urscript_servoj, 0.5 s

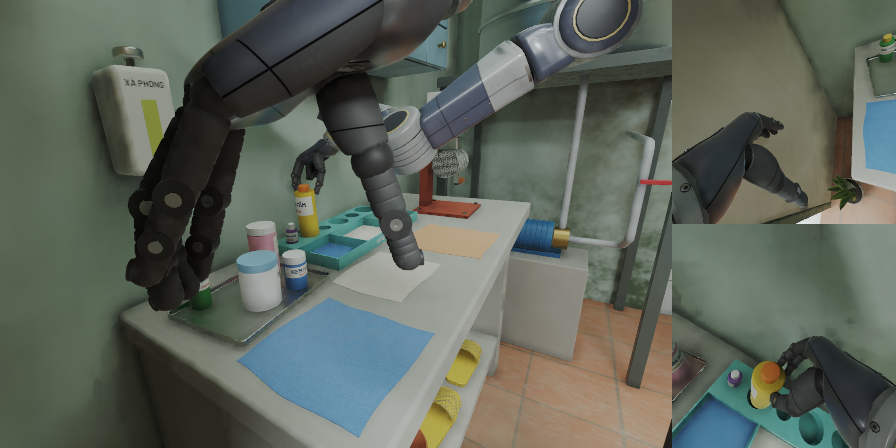R joints 18 61 63 69 -17 -82 -37, 519 -564 154, 16 24 -96, 83 -55 0, 36, tips 14 20 124, 24 75 126, 6 66 124, -10 43 56, -22 42 51. L joints 41 68 -69 110 42 -96 53, 501 142 244, 0 0 -100, -100 0 0, 96, tips 15 12 123, 21 -106 124, 4 -106 125, -13 -107 122, -28 -104 102. Torso joints 565. Base. Camera 488 307 312, -4 -96 -29, -100 6 -5
servoj([0.3187, 1.0578, 1.1077, 1.2091, -0.2931, -1.4363, -0.6394]) # right
rq_move(160) # right
set_thumb([0.014, 0.020, 0.124]) # right
set_index([0.024, 0.075, 0.126]) # right
set_middle([0.006, 0.066, 0.124]) # right
set_ring([-0.010, 0.043, 0.056]) # right
set_little([-0.022, 0.042, 0.051]) # right
servoj([0.7072, 1.1831, -1.2073, 1.9258, 0.7372, -1.6676, 0.9235]) # left
rq_move(0) # left
set_thumb([0.015, 0.012, 0.123]) # left
set_index([0.021, -0.106, 0.124]) # left
set_middle([0.004, -0.106, 0.125]) # left
set_ring([-0.013, -0.107, 0.122]) # left
set_little([-0.028, -0.104, 0.102]) # left
set_torso([0.565])
set_base([0.000, 0.000, 0.0000])

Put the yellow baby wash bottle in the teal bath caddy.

servoj([0.3133, 1.0383, 1.1154, 1.2040, -0.2781, -1.4158, -0.6438]) # right
rq_move(175) # right
set_thumb([0.015, 0.024, 0.124]) # right
set_index([0.023, 0.070, 0.125]) # right
set_middle([0.006, 0.070, 0.125]) # right
set_ring([-0.010, 0.041, 0.064]) # right
set_little([-0.021, 0.040, 0.057]) # right
set_base([0.000, 0.000, 0.0004])
